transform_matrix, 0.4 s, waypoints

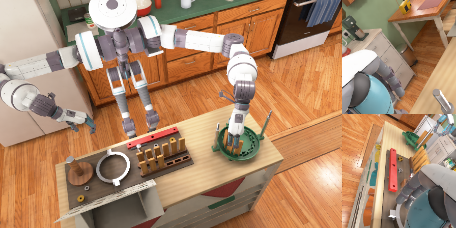R 490 -336 204, 0 0 -100, 35 94 0, 60, tips 21 18 153, 30 98 155, 6 98 154. L 858 331 222, 3 0 -100, -85 53 -3, 26, tips 21 -35 153, 30 -81 154, 6 -81 155. Base. Camera 1389 -124 1252, -60 18 -78, 36 93 -6
right matrix: -0.935 0.354 0.000 0.490 0.354 0.935 -0.003 -0.336 -0.001 -0.003 -1.000 0.204; gripper: 0.060; thumb: 0.021 0.018 0.153; index: 0.030 0.098 0.155; middle: 0.006 0.098 0.154
left matrix: -0.532 -0.846 0.035 0.858 -0.847 0.532 -0.003 0.331 -0.016 -0.031 -0.999 0.222; gripper: 0.026; thumb: 0.021 -0.035 0.153; index: 0.030 -0.081 0.154; middle: 0.006 -0.081 0.155
base: 0.000 0.000 0.000

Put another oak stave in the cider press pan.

right matrix: -0.935 0.354 -0.001 0.490 0.354 0.935 -0.002 -0.336 0.000 -0.002 -1.000 0.204; thumb: 0.022 0.018 0.153; middle: 0.006 0.099 0.154
left matrix: -0.332 -0.943 0.018 0.847 -0.943 0.332 0.000 0.185 -0.006 -0.017 -1.000 0.205; thumb: 0.021 -0.034 0.153
